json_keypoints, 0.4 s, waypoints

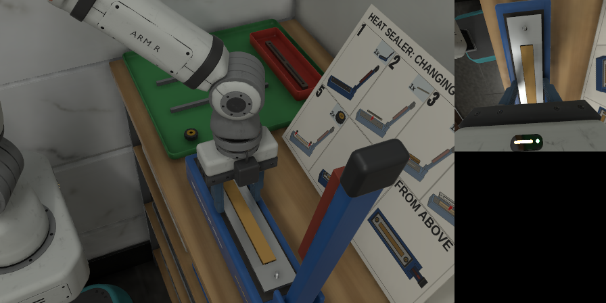R 414 -210 76, 0 0 -100, 99 -10 0, 51. Base. Camera 157 -687 717, 32 63 -70, 89 -46 -1
{"arm": {"points": [414.0, -210.3, 196.2, 378.5, -206.7, 76.2, 449.5, -214.1, 76.2]}, "base": [0.0, 0.0, 0.000]}

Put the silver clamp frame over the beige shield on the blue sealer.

{"arm": {"points": [412.7, -210.4, 195.0, 371.9, -206.1, 74.8, 454.8, -214.5, 75.3]}, "base": [0.1, 0.0, 0.000]}
